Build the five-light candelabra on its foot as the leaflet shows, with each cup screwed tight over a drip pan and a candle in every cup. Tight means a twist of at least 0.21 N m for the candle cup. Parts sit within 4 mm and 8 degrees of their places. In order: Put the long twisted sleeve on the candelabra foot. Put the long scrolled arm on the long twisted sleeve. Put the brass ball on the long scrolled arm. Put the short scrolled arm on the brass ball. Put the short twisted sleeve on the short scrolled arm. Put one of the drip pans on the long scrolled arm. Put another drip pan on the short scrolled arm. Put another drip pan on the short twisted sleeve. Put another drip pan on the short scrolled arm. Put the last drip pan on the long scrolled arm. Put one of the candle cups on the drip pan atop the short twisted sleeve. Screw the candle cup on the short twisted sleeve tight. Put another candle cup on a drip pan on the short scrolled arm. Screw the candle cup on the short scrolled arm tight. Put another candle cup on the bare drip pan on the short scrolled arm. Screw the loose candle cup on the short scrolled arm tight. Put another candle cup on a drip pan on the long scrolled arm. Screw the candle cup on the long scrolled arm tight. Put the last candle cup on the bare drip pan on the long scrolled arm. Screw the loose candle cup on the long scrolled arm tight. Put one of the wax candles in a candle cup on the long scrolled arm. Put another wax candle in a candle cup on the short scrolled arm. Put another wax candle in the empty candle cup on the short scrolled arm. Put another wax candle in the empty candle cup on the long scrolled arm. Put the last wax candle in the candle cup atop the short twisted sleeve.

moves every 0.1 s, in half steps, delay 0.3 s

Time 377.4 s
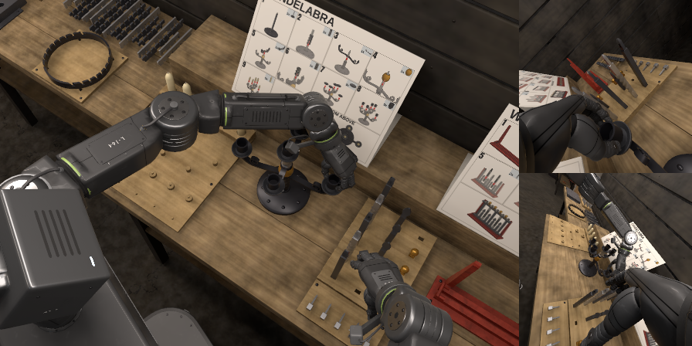C563 R547715306499600500482499598081t513490603i518589604m503589605r489590602l476588586e526665215 L545757381498600501417498556028t514481605i520441605m505441605r492465547l482465543e453699391

L496498496499390499500i499500500l500501503e525448474
L497498500501384499500i500501500r500500502e532480467
L499496501503378497500l500500501
L500494503503374497500t500499500r500500502l500500501
L499496501503374497500t500494500i500504500m500505500r500500503l501501503
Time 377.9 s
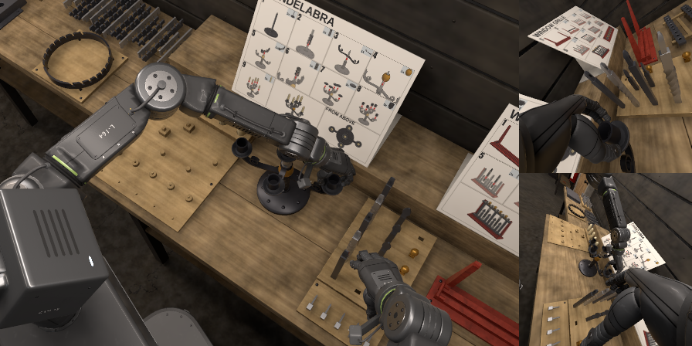C563 R547715306499600500482499598081t513490603i518589604m503589605r489590602l476588586e526665215 L544757380498600499405498468037t513486605i519436605m505436605r491466552l482467547e454685390

L499498499503374500500i500505500
L497498497503390500500t500494500m500505500
L493500496501430501500t500499500i500504500m500505500
L494500498501484501500i500504500m500504500e508522488
L494500500500546503500t501495499i500501500m500502499
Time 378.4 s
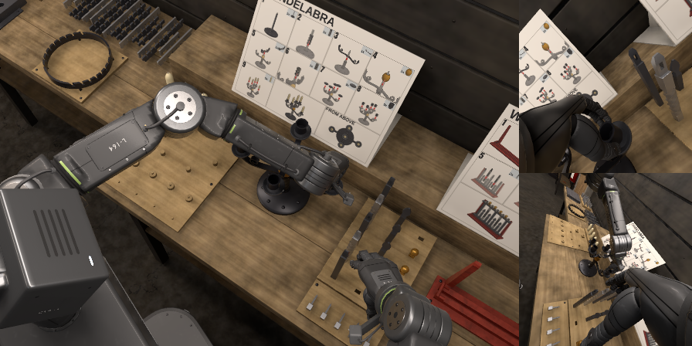C563 R547715306500600500482500598081t513490603i518589604m503589605r489590602l476588586e526664215 L545757381500600500461500408028t512481605i520440605m505441605r492466555l482468549e466690376

L494500500499592501500t502483495i499506498m500508496r500500499l500499499
L493498499499616501500t502472490i498512496m500513494r500500497l500500498
L496498499499624499500t502468487i498515495m500515494l501500498e436490575
L496498499499626499500t501470487r500500498l501500498
L496498499499626499500t501470487i499516495m499515494r500500498l501500498
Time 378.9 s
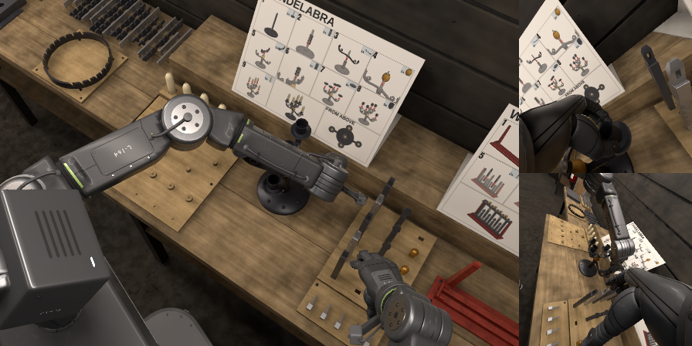C563 R547715306500600500482499598081t513490603i518589604m503589605r489590602l476588586e526665215 L544757381499600500448500414023t514479604i520443605m505443605r492466555l482467549e461690383

L496498499499622499500r500500498l500500498
L497496500499618499500t502472488i498515495r500500498l500500498
L497496500497616497500t501474490i497514496r500500498l500500498
L499496501497616497500t501476491i498512496m501514495r500500498l500499498
L499498501496608499500t501477491m501513495r500499498
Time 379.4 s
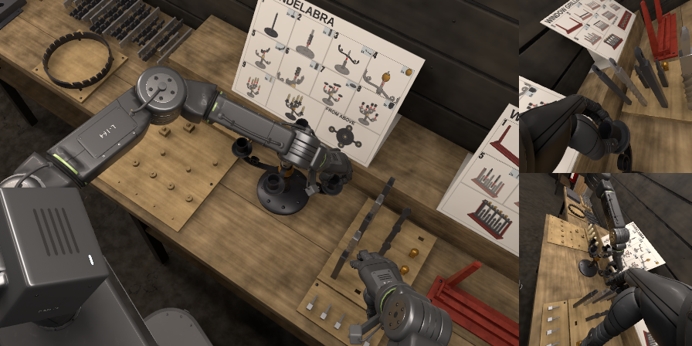C563 R547715306499600500482499598081t513490603i518589604m503589605r489590602l476588586e526664215 L544757381498600501400498500021t513477604i521443605m504443605r492466551l482467545e450693394

L497498500496600499500t500478492i498511497m500512496
L496498499496586499500t499485495i498507498m500508497
L497498497497554497500t499495499i499502499m500502499r500501500
L496498499499514499500t499500500i500499500m500499500r500501501
L496498499501462501500t499500500m500498500e467488540
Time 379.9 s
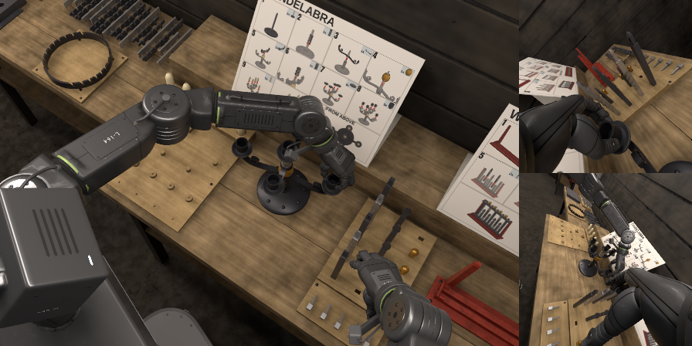C563 R547715306500600500482500598081t513490603i518589604m503589605r489590602l476588586e526664215 L545757381499600501430499571022t515478604i520443605m505443605r492466548l482466544e458704385

L494498500501424501500t499500500i500498500m500497500
L493498499500400500500t499501500i500497500m500497500
L493498496497390497500t499506499i500494500m500494500r500500501l500500501e460436545
L494498495498388496500t499505500i500494500m500496500r500500502l500501503e488418516
L494498495498390496500i500497500r500499504e505430497
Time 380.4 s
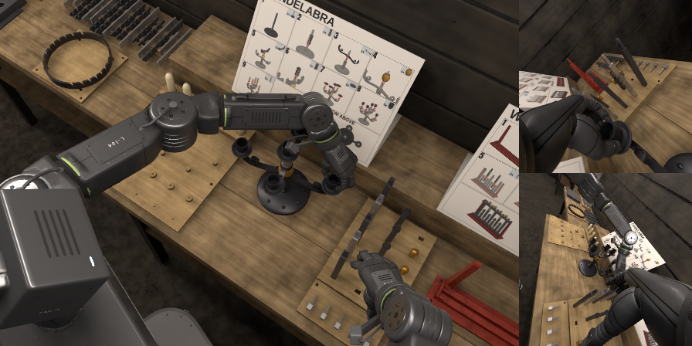C563 R547715306499600500482499598081t513490603i518589604m503589605r489590602l476588586e526665215 L545757382499600502418498557028t514481605i520440605m505441605r492467549l482466544e453701391

L496498496497390497500i500501500l500501504e517458483
L499496499500384497500r500500503
L501494501500378497500l500500502
L500496503503374497500r500500502e560502438
L500496500503372500500t500495500i499504500m500504500l500500501
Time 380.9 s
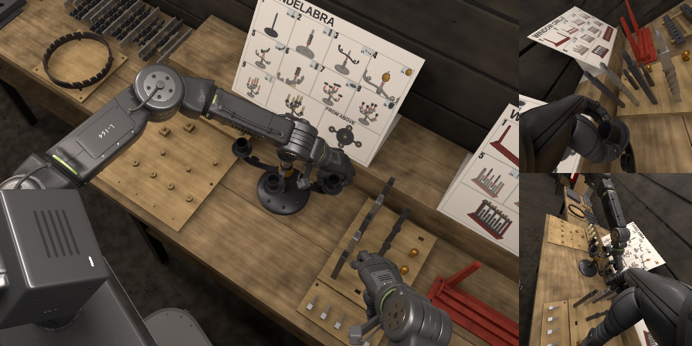C563 R547715306499600500482499598081t513490603i518589604m503589605r489590602l476588586e526665215 L544757381499600500405498468037t513486605i520436605m505436605r492466553l482468548e453688391

L497498500503372500500i499505500m500505500e574522408
L496498496503388500500t500495500m500505500
L493498496501428501500t500495500i500504500m500505500
L493500496501466501500t500495499i500501500m500502500
L493500499t501484495i499506498m500506497r500500498l501499499
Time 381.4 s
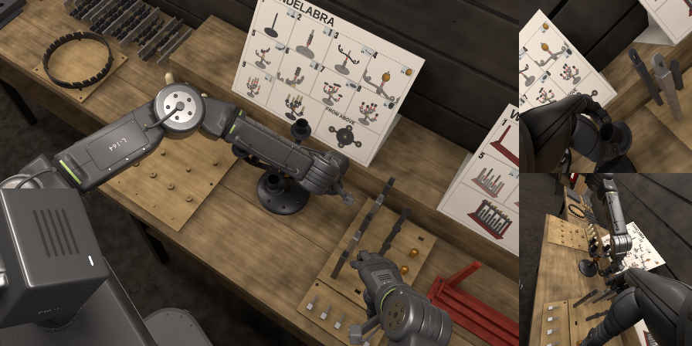C563 R547715306500600500482500598081t513490603i518589604m503589605r489590602l476588586e526665215 L545757381500600500468500405028t513482605i520441605m505441605r492466555l482468550e466690376

Lt502474490i499512496m500512494l501500498
Lt503472488i498514495m500514494r500500497l501500498
L497498500500514500500t503471488i498516495m499515494l500500498
L497498500500554500500r500500498l500500498e474476538
L496498502499594501500r500500498l500500498
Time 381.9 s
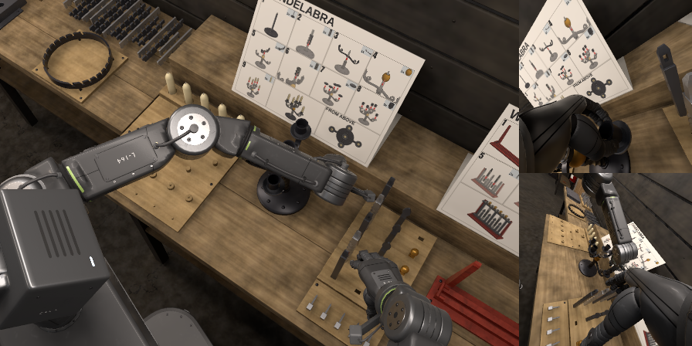C563 R547715306500600500482500598081t513490603i518589604m503589605r489590602l476588586e526664215 L544757381500600501483501402022t513477604i520442605m505443604r492466554l482467548e468691372

L494498500497616500500r500500498l501499498e441472579
L494498500497624500500
L496498499497628500500r499500498l500499498e443496564
L496498499499626499500
L496498499499620499500
